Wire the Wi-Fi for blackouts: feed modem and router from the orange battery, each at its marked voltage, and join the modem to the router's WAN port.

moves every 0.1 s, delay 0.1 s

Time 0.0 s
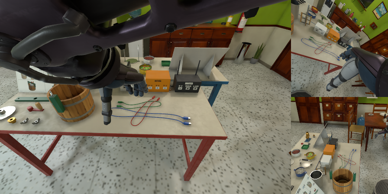C540 R489548299500600500543500590081t513490603i518589604m503589605r489590602l476588586e542490253 E525539

hold
R500497500
R500491500e500491500
R500483500e500482500
R499476500e500477500
R499473500e500477499
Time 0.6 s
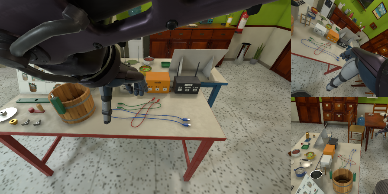C540 R490547299500600500543500590081t513490603i518589604m503589605r489590602l476588586e542491253 E525539

R499475500e500478499
R500477500e500479500
R500479500e500479500
R500481500e500479501
R499486500e499479502
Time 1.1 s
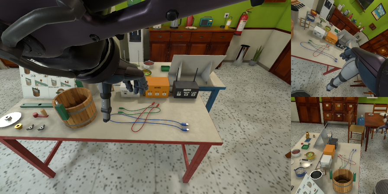C540 R490546299500600500543500590081t513490603i518589604m503589605r489590602l476588586e542491253 E525539

hold
hold
hold
hold
hold
B501500501
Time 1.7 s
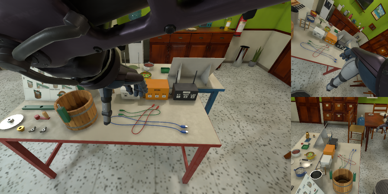C540 R489548299500600500543500590081t513490603i518589604m503589605r489590602l476588586e542490253 E525539

B504502507
B510506517
B518510530
B525514541
B530518551
